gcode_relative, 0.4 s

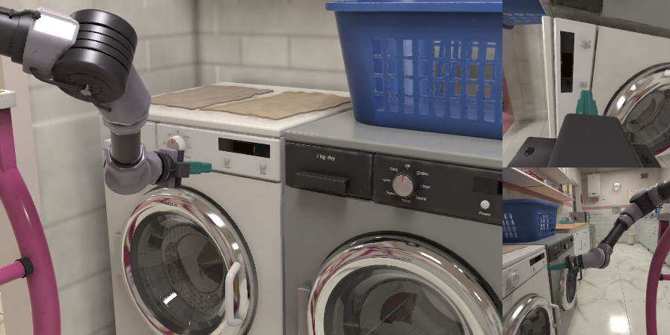R 325 661 761, 0 98 -22, -1 -22 -98, 0. Camera 1311 -483 1160, -58 77 -26, 80 59 -2

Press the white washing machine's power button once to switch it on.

G91 G1 X-4.7 Y13.8 Z-2.7 A2.3 B-0.3 C0.2 S0.0
